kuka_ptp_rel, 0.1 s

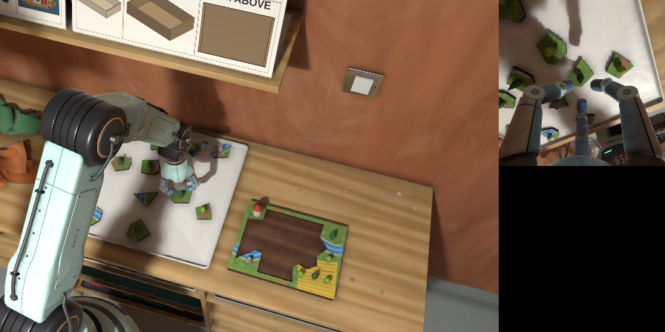R joints 9 36 109 2 31 144, 465 -74 82, -1 1 -100, -90 -44 0, 31, tips 0 -23 147, 21 12 147, -20 12 147. Torso joints 321. Base. Camera -83 -381 1200, 51 10 -85, 27 -96 4

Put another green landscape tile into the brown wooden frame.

PTP_REL {A1 -0.25, A2 1.02, A3 -0.09, A4 0.01, A5 -0.91, A6 0.23}
GRIP(30.6)
